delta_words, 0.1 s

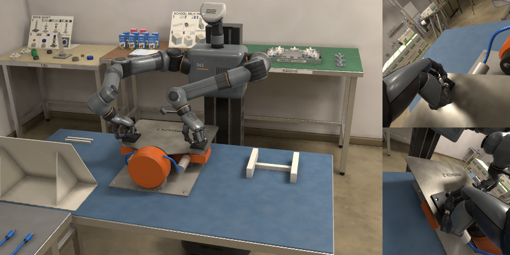R -316 872 1812, -1 100 3, 96 0 28, 4, tips 17 31 108, 25 59 109, 6 44 75, -13 40 67. L -16 870 1734, -1 100 -1, -78 0 63, 3, tips 17 -32 107, 25 -59 109, 6 -44 75, -13 -40 67. Base. Camera 990, -1 41 91, 100 3 0

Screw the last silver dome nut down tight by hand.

R right 1 cw 1 open 1t500497500i499495500m500500500r500500499 L near 1 cw 1 open 1t500502500i500503500m500500500r500500500 B500500500
